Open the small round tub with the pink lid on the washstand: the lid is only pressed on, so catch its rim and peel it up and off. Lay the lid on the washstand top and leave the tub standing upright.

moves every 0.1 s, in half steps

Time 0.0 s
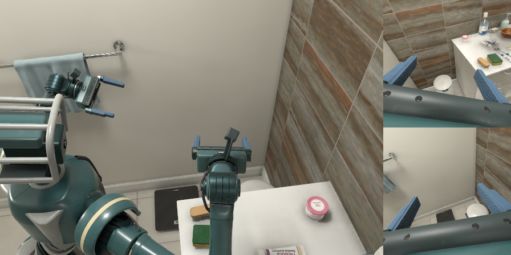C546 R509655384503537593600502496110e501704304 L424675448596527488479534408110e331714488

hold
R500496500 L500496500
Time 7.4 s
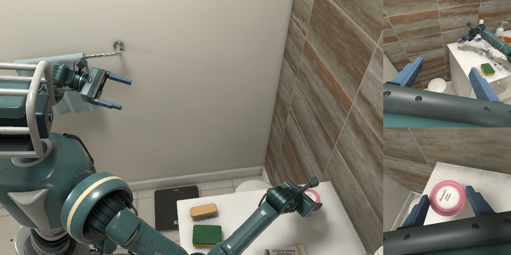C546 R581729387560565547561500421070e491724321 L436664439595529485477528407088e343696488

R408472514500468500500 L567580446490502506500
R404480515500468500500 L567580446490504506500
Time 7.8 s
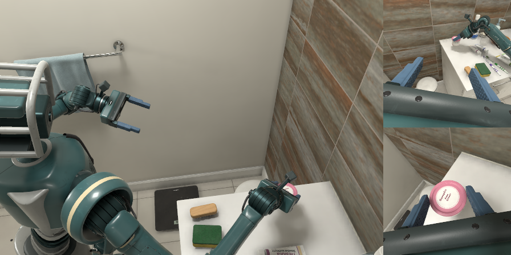C546 R562725389549565559577499436070e486727314 L450681427593531481473521406088e357707483

R402490513501466502500 L569582447490502506500
R402492513502468500500e469518482 L570582449490502506500
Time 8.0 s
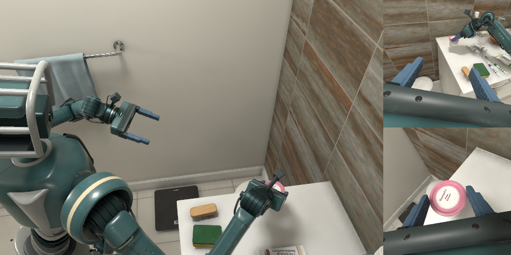C546 R552724391541565564584500446070e483728311 L457689421592532479472517405088e363713478

R400494513500468500500e468520486 L572580450490502506500
R402496513500468500500 L572580450490502506500
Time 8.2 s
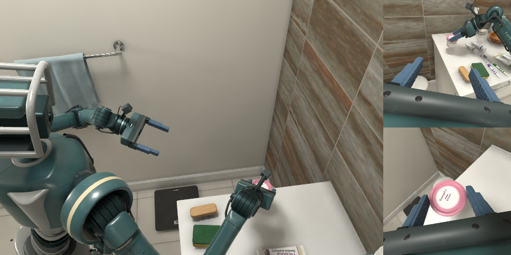C546 R541723392534565568590500456070e479730309 L465697416591533477471513405088e368719473

R404498512500468502500 L572580452490502506500
R407500508501470502500 L571580454490502506500
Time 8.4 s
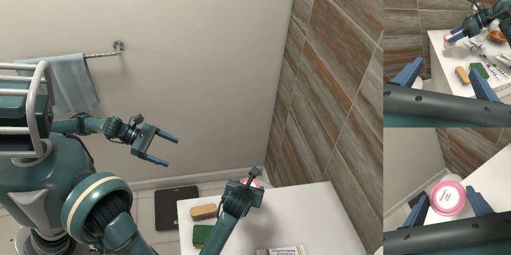C546 R532723393526565572594500466070e477731308 L472706411590535475470509405088e372723467

R413500510502472500500 L573576456491502504500
R424502508500478500500 L569572461491502504500
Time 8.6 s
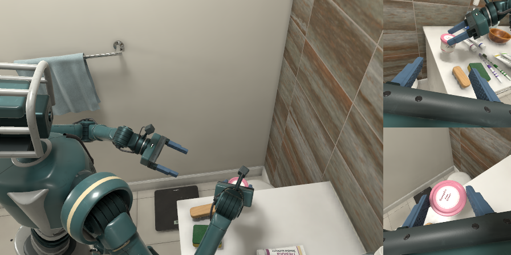C546 R522723394519565574597500476070e474732306 L480713406590535473469505405088e376727462

R432502508500486500500 L564566466491502504500
R445502505500492500500 L554554474493502502500
